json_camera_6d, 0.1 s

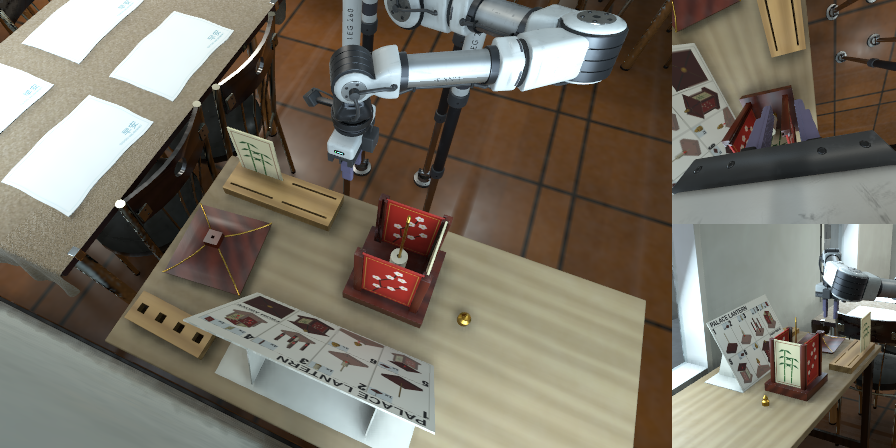R 31 -112 821, 3 49 87, 39 -81 44, 30. Base. Camera 929, -3 -48 -88
{"arm": {"position": [0.031, -0.112, 0.821], "rotation": [-0.918, -0.332, 0.215, 0.394, -0.808, 0.438], "gripper": 0.030}, "base": [0.000, 0.000, 0.000]}

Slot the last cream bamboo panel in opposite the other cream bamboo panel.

{"arm": {"position": [-0.020, -0.140, 0.828], "rotation": [-0.919, -0.335, 0.210, 0.395, -0.808, 0.437], "gripper": 0.030}, "base": [0.000, 0.000, 0.000]}
